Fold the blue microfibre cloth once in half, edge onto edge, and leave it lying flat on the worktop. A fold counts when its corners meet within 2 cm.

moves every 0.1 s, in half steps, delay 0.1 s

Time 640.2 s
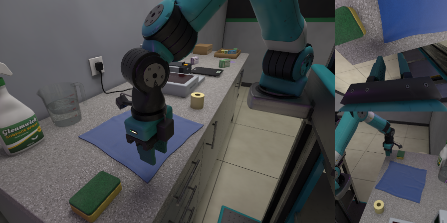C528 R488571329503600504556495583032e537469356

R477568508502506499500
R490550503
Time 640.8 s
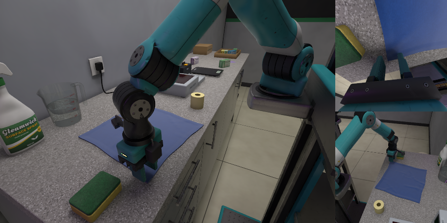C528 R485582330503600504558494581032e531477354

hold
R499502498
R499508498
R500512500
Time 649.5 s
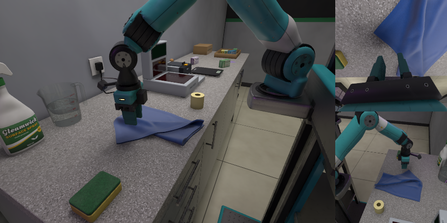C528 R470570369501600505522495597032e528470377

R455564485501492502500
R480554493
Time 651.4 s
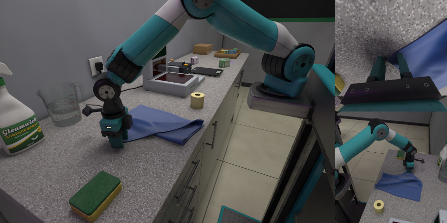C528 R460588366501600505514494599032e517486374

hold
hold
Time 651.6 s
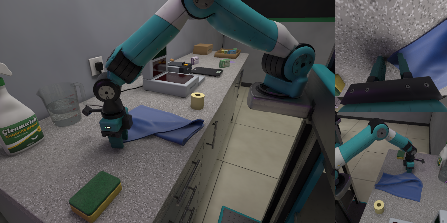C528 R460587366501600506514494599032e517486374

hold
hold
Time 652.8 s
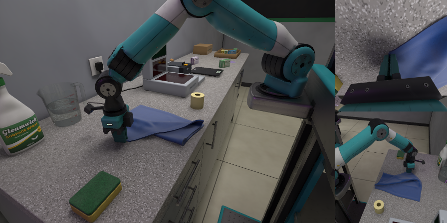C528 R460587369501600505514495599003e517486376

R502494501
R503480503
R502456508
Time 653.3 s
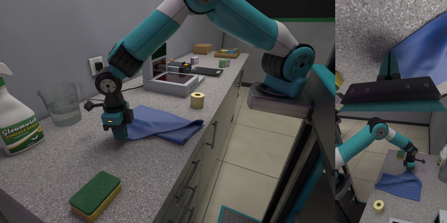C528 R461583369501600505514495599003e519483377

R507408548498500501500
R509414566
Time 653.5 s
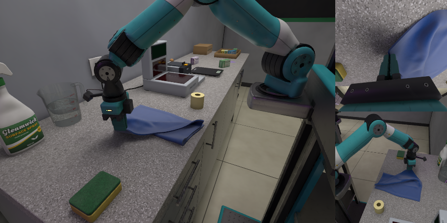C528 R461575372501600505514495599003e522477378

R512424582498500501500
R513442594498500499500
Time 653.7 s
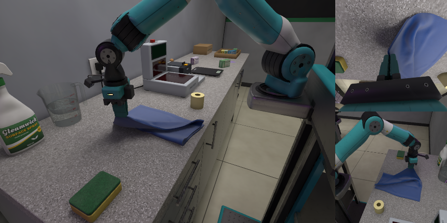C528 R462566379500600504514496599003e526472383

R513458604
R515482610498500501500
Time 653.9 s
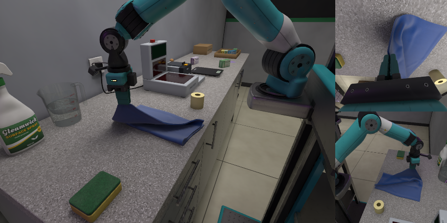C528 R463559388500600503514497599003e529468388

R517504611498500501500
R516526605
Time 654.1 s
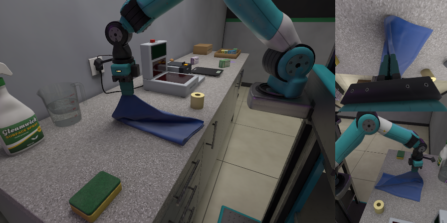C528 R465557399500600502514498599003e530466394

R514542598498500501500
R511550578
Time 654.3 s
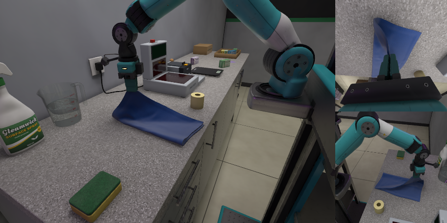C528 R466559410501600501514499599003e530467399

R510554561
R506542538
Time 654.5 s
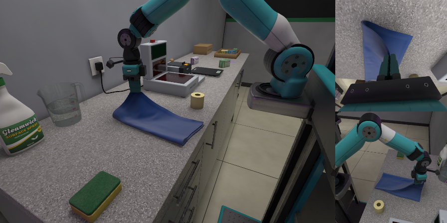C528 R467564419500600500514500599003e529469404

R504526522
R503512510
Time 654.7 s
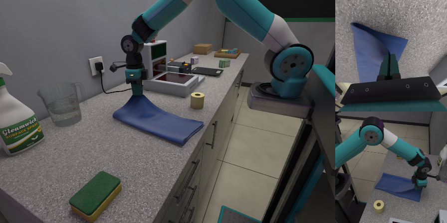C528 R468569423500600500514500599003e528472407

R501504502
hold
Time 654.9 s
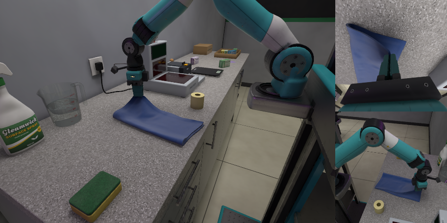C528 R468570425500600501514499599003e527472408

hold
R502504506
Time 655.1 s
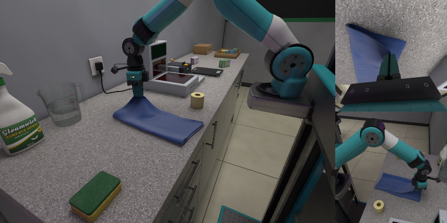C528 R468571425500600501514499599003e527472408

R501512512
R504524522498500501500
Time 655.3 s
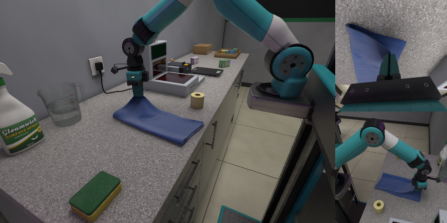C528 R468571425500600501514499599003e527472408

R505536526
R505546526
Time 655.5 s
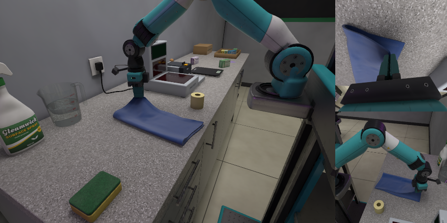C528 R468573427500600500514500599003e526474409

R502550516
R502540508
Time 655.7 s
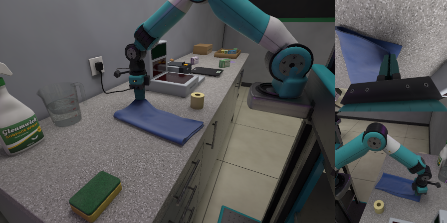C528 R469577429500600500514500599003e525476412

R501526504
R501514502
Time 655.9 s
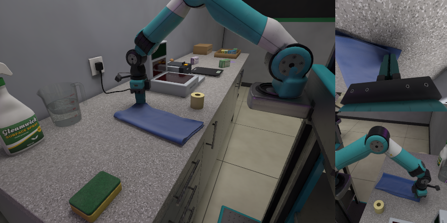C528 R469582430500600500514500599003e523479413

R499508502500500500515
R500502506
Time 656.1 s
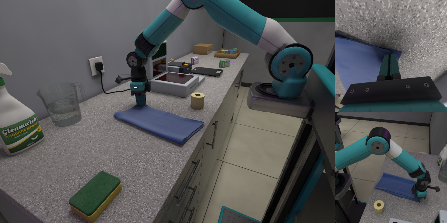C528 R469584431500600500514500599003e523480413

R501496512500500500516
R504490515
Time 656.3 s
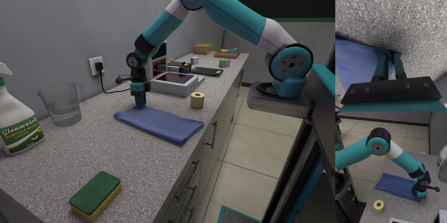C528 R469584432500600500514500599028e523480414

R504480514
R502462508
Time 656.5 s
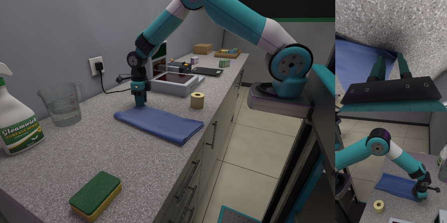C528 R469583433500600500514500599031e523480414

R503442497500500500515
R507418486
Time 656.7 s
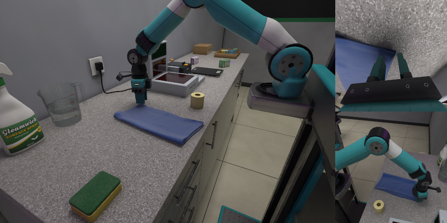C528 R470578434500600500514500599042e526476414

R514402474500500500524
R521392461
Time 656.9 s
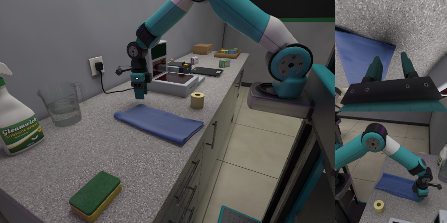C528 R470572433500600500514500599046e528474413

R526400452499500498520
R527410447
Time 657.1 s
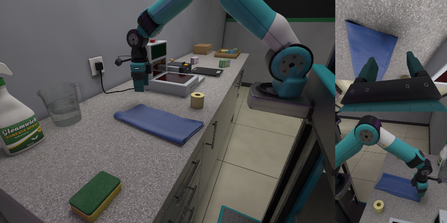C528 R472561429499600500514500599070e533466409

R526428450499500498506
R522450459
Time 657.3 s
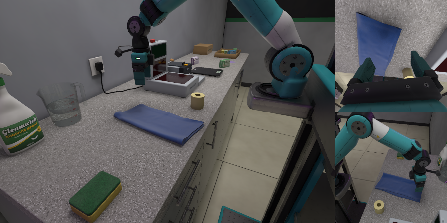C528 R475552424500600500514500599087e539460405

R514470474
R507486488
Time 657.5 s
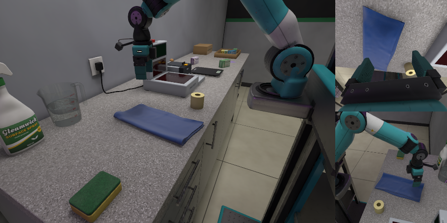C528 R478546419500600500514500599094e543457403

hold
hold
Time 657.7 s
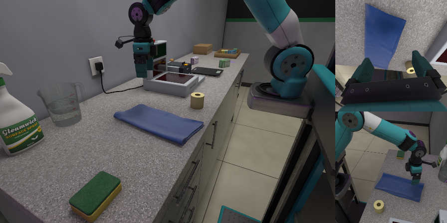C528 R479544418500600500514500599094e544456402

hold
hold
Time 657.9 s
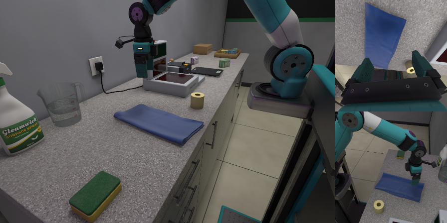C528 R479544418500600500514500599094e544456402

hold
hold
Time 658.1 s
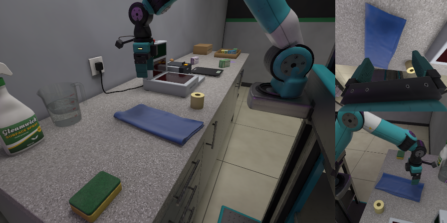C528 R479544418501600500514500599094e544456402

hold
hold
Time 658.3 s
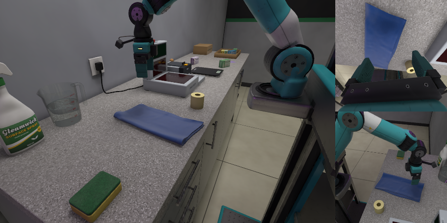C528 R479544418501600500514500599094e544456402

hold
hold
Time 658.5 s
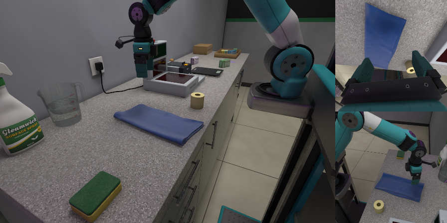C528 R479544418501600500514500599094e544456402

done
